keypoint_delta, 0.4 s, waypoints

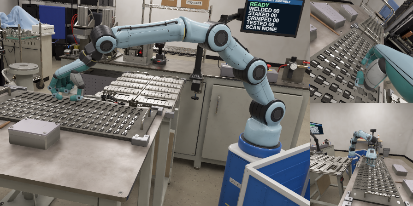R -287 362 1010, 0 100 0, -99 0 14, 15, tips 21 34 128, 20 81 132, 8 52 88, -12 48 78, -25 46 71. Camera 1268, 3 32 95, 100 -9 0

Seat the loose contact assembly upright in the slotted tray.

R500492500495500500504500499t500500500i501496498m500500500r500500500l501499499
